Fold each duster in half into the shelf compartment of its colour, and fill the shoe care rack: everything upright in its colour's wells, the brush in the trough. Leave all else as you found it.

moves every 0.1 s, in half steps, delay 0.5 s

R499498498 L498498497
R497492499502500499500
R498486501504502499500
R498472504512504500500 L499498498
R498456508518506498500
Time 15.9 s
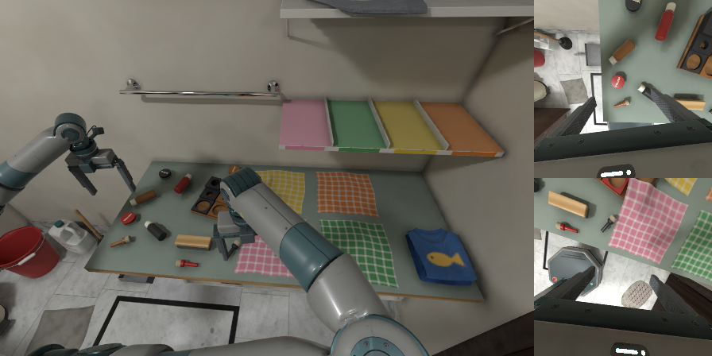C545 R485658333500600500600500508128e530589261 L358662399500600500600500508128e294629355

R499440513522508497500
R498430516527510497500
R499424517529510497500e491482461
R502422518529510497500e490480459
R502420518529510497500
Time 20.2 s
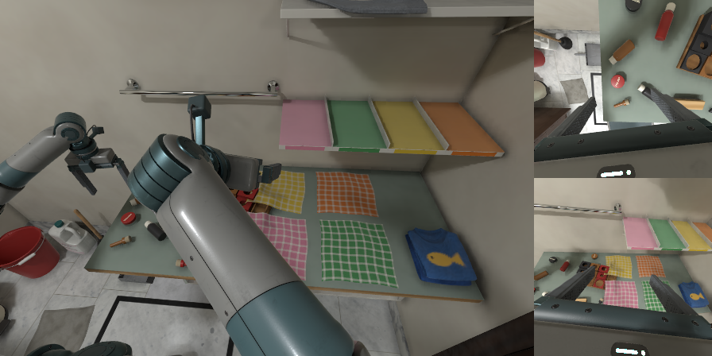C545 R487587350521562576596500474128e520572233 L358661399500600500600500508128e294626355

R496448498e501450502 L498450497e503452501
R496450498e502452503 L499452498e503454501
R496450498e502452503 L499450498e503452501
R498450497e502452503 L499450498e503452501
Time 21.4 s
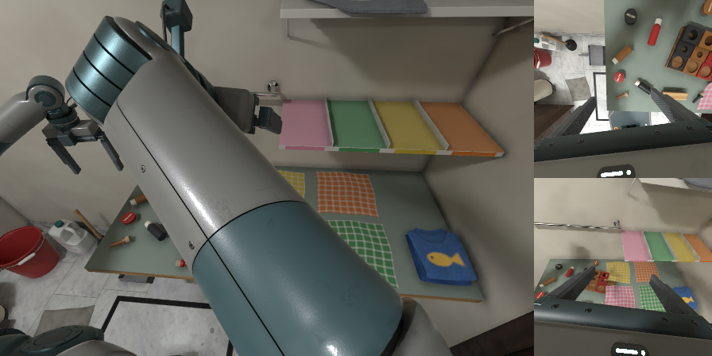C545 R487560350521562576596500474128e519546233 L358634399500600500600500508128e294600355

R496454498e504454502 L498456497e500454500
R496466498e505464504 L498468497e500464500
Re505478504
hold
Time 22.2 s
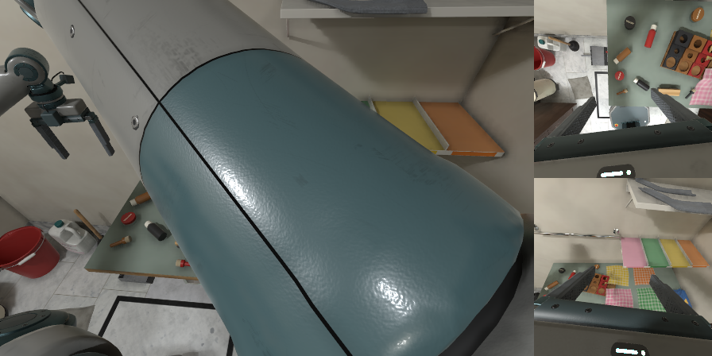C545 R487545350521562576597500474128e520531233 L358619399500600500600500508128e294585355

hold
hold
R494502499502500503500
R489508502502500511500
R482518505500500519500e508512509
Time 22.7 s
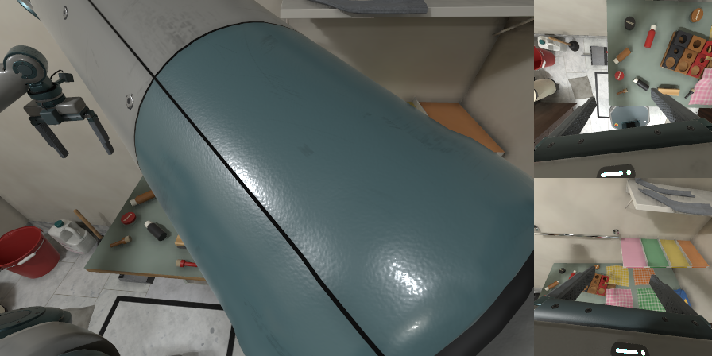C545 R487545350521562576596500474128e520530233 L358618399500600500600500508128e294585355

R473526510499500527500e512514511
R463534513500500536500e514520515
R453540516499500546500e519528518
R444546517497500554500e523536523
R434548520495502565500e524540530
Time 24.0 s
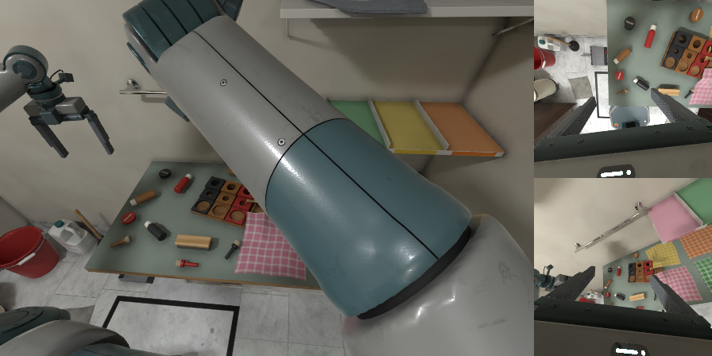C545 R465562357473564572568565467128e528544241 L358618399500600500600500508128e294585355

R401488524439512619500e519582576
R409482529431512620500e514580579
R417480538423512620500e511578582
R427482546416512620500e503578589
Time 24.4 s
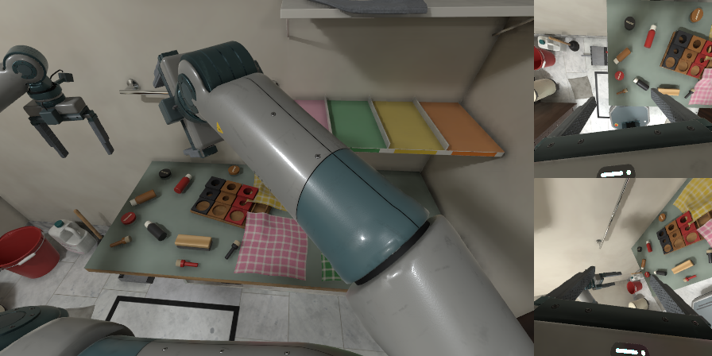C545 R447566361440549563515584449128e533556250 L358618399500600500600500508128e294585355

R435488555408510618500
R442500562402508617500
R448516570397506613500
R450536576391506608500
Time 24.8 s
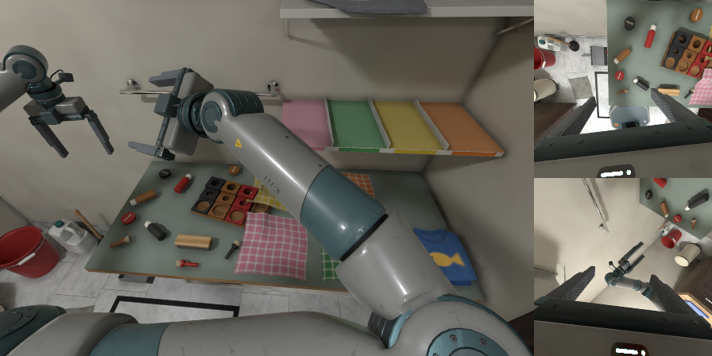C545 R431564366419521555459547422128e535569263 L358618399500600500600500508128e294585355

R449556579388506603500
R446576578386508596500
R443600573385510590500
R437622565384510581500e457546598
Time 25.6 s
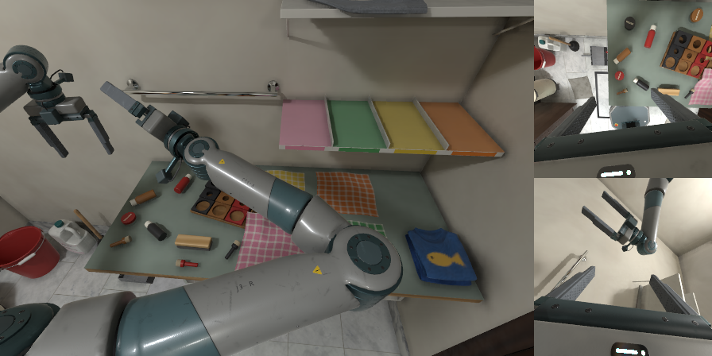C545 R413576391426487566490405470128e529592294 L358618399500600500600500508128e294585355

R435670485399524540500e447516580
R442668471404526529500e447512576
R450664456410528523500e445510572
R460654447416530514500e444508568
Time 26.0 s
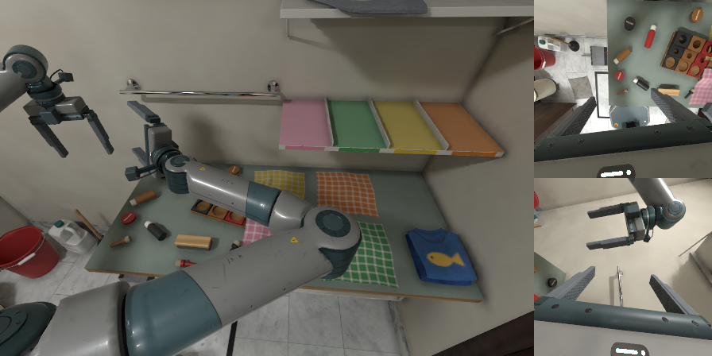C545 R401602399433506574531412535128e521598310 L358618399500600500600500508128e294585355

R469644439425530509500e445504562
R479630435435530502500e448500558
R489618433441528498500e450498552
R496602436449526495500e451498546
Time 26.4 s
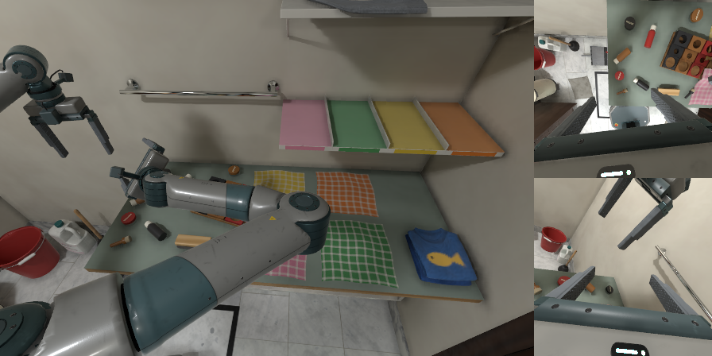C545 R391631396440535572555453569128e512602322 L358618399500600500600500508128e294585355

R503588438455524494500e459496539
R506574443463522491500e459496536
R510560450470520491500e467496529
R509548458476516489500e473494528
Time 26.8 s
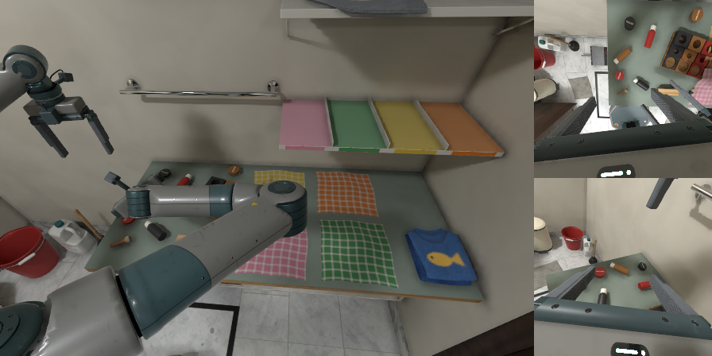C545 R387655386450561562569485571128e504603332 L358618399500600500600500508128e294585355

R510536467481514493500e477494520
R506524477487510494500e481498515
R505512485
hold
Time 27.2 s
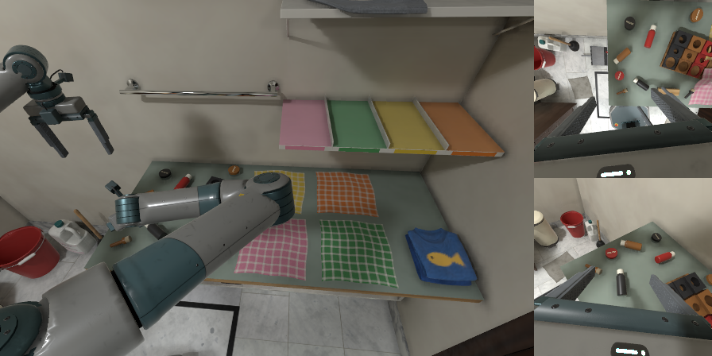C545 R388669376461576552578498563128e498603338 L358618399500600500600500508128e294585355

R498500494499500498500
hold
hold
hold
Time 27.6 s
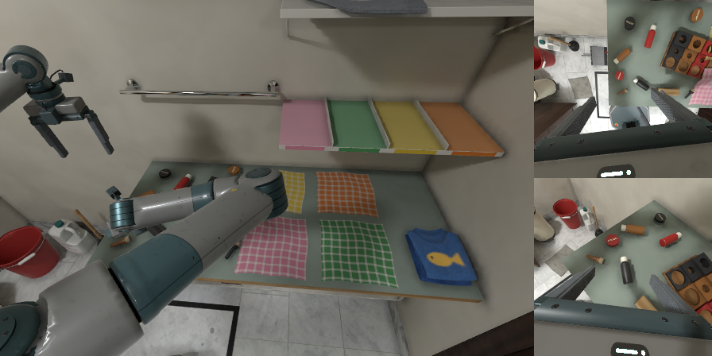C545 R390674372467581547582500557128e495602340 L358618399500600500600500508128e294585355

L499506498503498501497
L500518500506494501490e492502498
L501538504508490502500e490504499
L503556508509486503491e483500497
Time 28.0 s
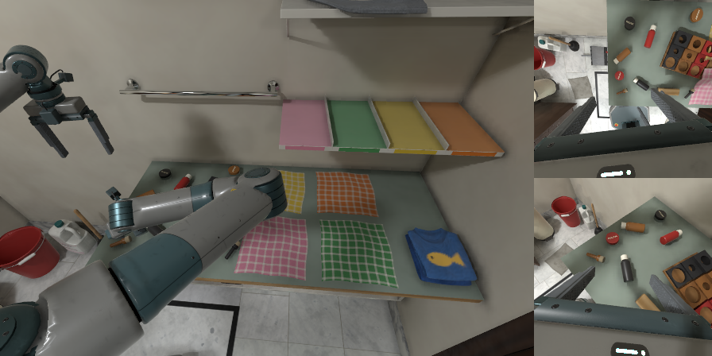C545 R390674371467582547582500557128e495602340 L358618399500600500600500508128e294585355

L503570512512480504500e483500497
L504580514515478505491e483496497
L504586514518476505500e492510498
L505590516518476505491e502528499
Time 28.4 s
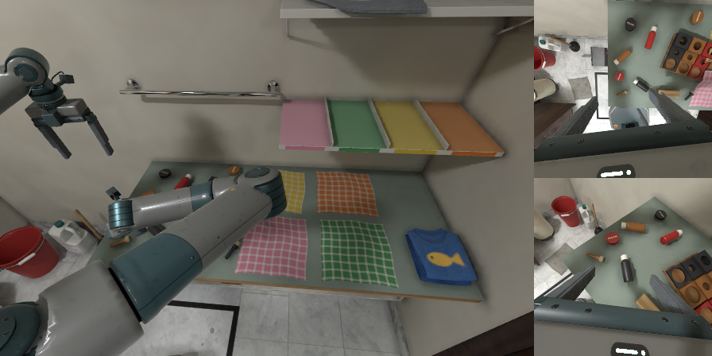C545 R390674371467582547582500557128e495603340 L358621400499600502599501511118e293585355

L505592516518476505500
L505590518518476505492
L505588518518478505500
L505586516518478505491
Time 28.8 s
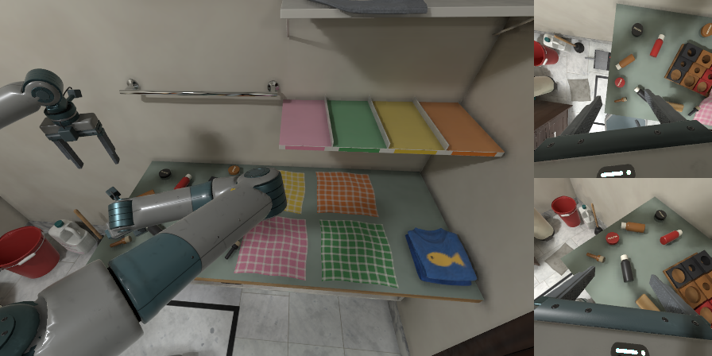C545 R390674371467582547582500557128e495602340 L359635403495599510597502523100e290585354

L507584514518476505500
L507584514518476505493
L506580513516478506500e533544495
L507570510515482505497e531538496
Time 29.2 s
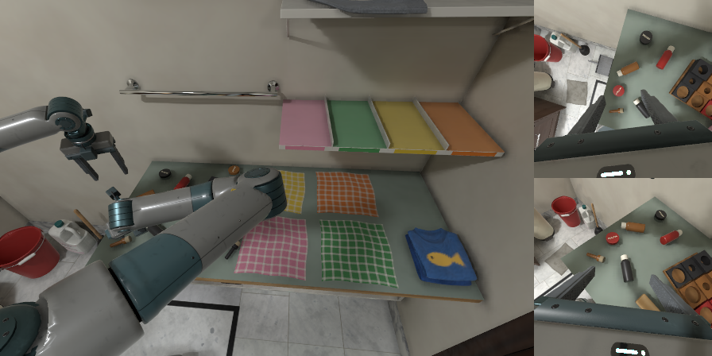C545 R390674371467582547582500557128e495602340 L361651406490598519593503538083e292593354

L503554508512486504500
L501538504509490503500
L498522501506494501500
hold
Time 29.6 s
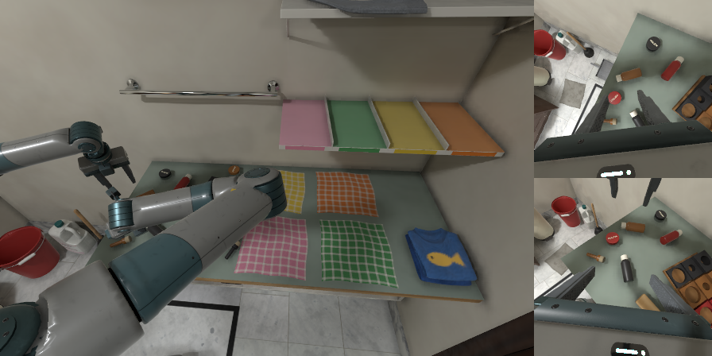C545 R390674371467582547582500557128e495602340 L362666409483595526586502550067e297601353

hold
hold
hold
hold
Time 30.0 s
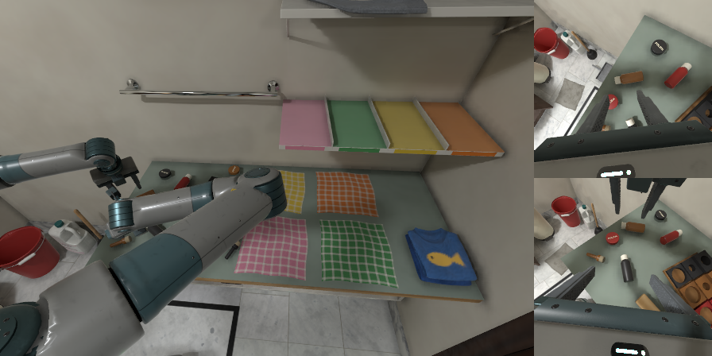C545 R390674371467582547582500557128e495603341 L363674410479593530583501556064e300606353

L498496497
hold
hold
L498496497
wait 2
B500498498
B502491491
B504481481
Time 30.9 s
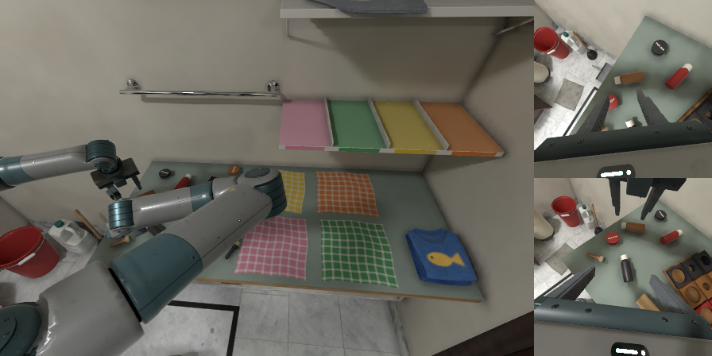C545 R390674371467582547582500557128e495603340 L362674410479593531582500557064e300606353

B505472470
B506463461
B507454453
B508447446
B508442440
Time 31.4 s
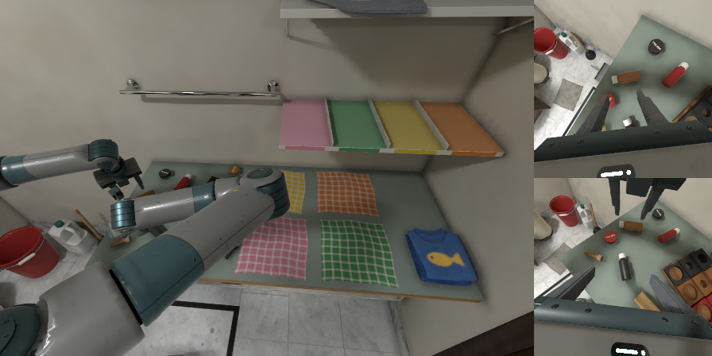C545 R396674372469582548584500555128e501603338 L370674411480593531584499554064e307606356

B508438435
B508435432
B509433430
B509433430
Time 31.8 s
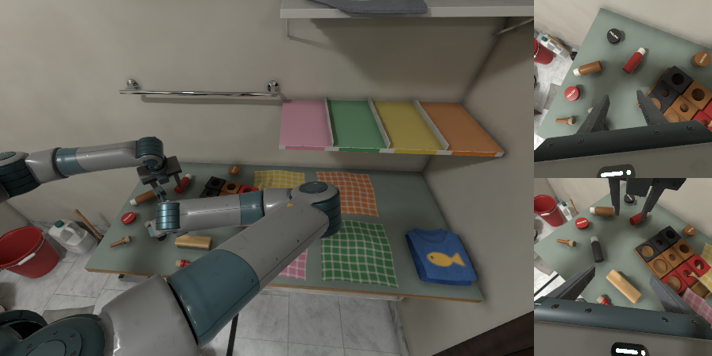C545 R434674371476582552590500543128e533603323 L414674414485593534591500542064e343606368

B508435432
B508439436
B508443441
B507449446
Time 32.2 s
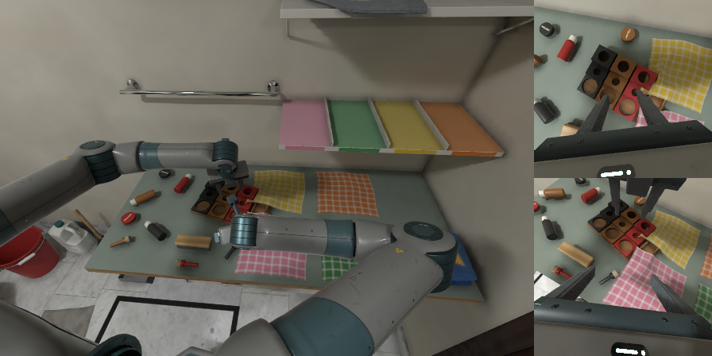C545 R489674360486582556597500523128e575602293 L477674406491593536597500523064e398606375

B507456454
B506465463
B504474472
B503483482
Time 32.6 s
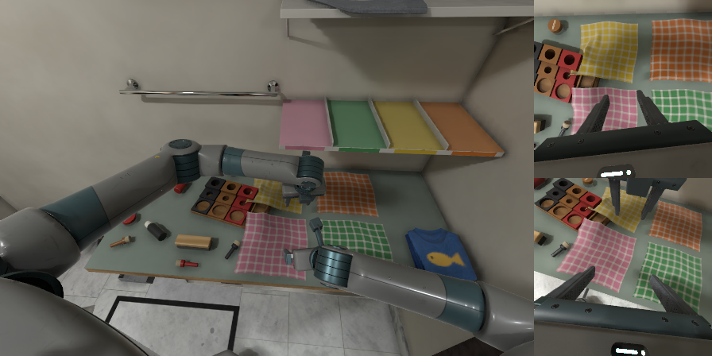C545 R538674339497582557600500504128e609603257 L535674386498593537600500503064e452606372

B502493492
hold
hold
hold
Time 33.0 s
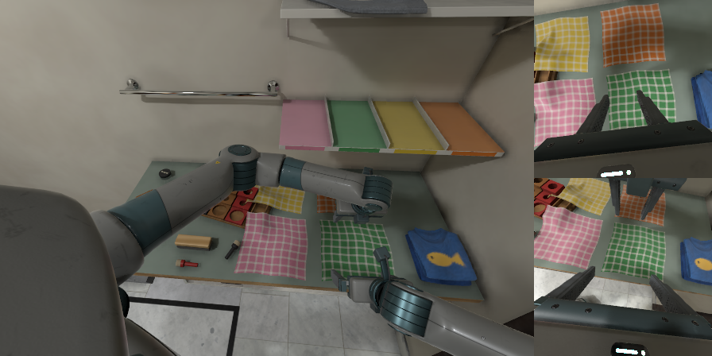C545 R565674322504582557600501492128e626603232 L568674369503593537600501492064e483606365

hold
hold
hold
hold
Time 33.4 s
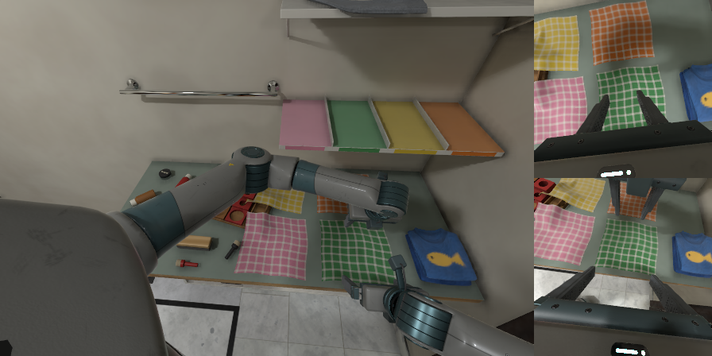C545 R567674321505582557600500491128e627603230 L571674368504593537600500490064e486606364

hold
R498502504500500500496 L498504504
R501510509500500500487 L503510508
R504520517 L505520516
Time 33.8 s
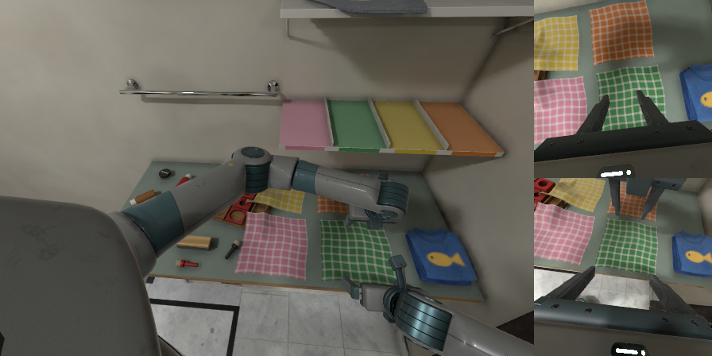C545 R567674320505582557600500491128e628603229 L572674367503593537600500490064e487606364

R507530524500500500488 L508528526
R509538532 L508536533
R510542537500500500488 L510542537
R508544538 L511544538
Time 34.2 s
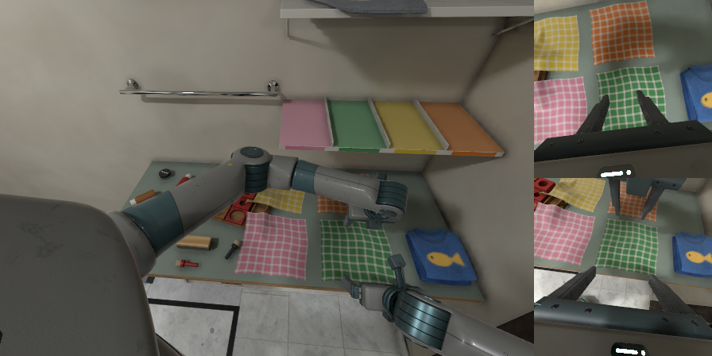C545 R567675321505582557600500491115e627603229 L571675368504593537600500490064e487606364

R509544539502500499488 L513546542
R509544539e487518530 L513546542
R509544539501500497487e487520530 L513546542
R509546539e487520530 L512546540
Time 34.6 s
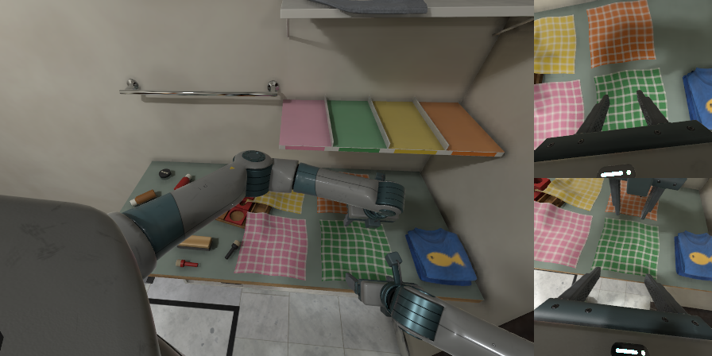C545 R569681326505582557600500491091e626606232 L573681373503593537600500490064e487609362

R511546538 L511546538501498497500
R509548535 L508548533
R507550529 L505550530
R503550522 L504550524
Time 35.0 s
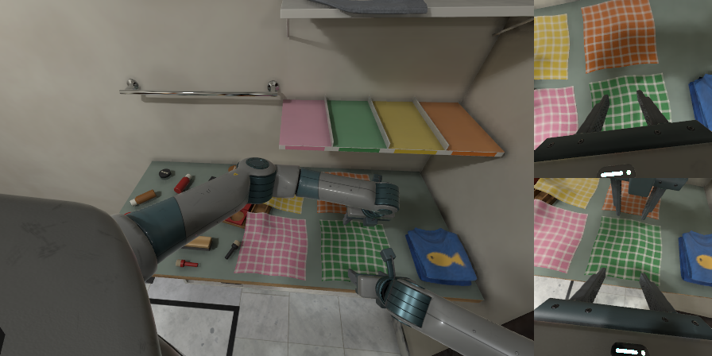C545 R571689333505582557600500491066e624610236 L576689380503593537600501490064e490612359

R500544519500500500503 L502546518
R499534513 L500536512
R498522508500500500495 L499524506502502499500
R498512504 L497514502
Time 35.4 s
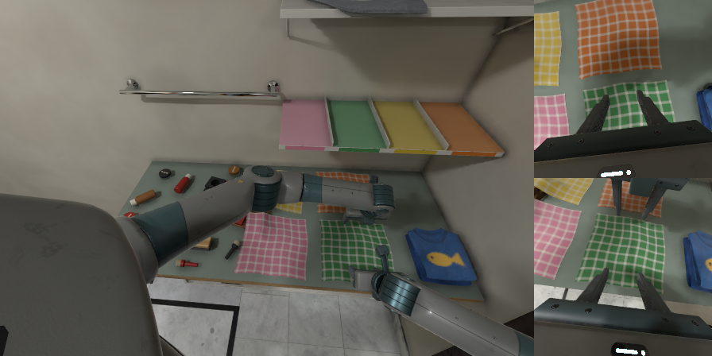C545 R573698339506582557600500491066e621615240 L578698387503593537600500491064e493616355

L496506501
hold
hold
hold
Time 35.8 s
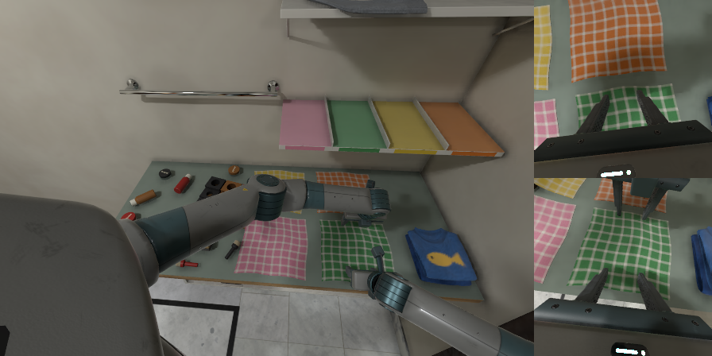C545 R573705342505582557600500491064e619619242 L579705389504593537600500491064e495620352

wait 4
R500498500
hold
hold
R499496498
hold
hold
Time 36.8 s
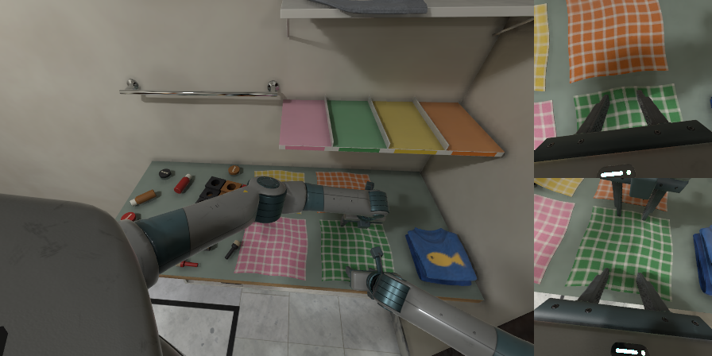C545 R573706342505582557600500491064e619619242 L579706390504593537600500491064e495620352

R497498499
R497500499
R497502499 L497500499
R497504499 L496504498
R497506499 L496506498
R498506501 L496506498
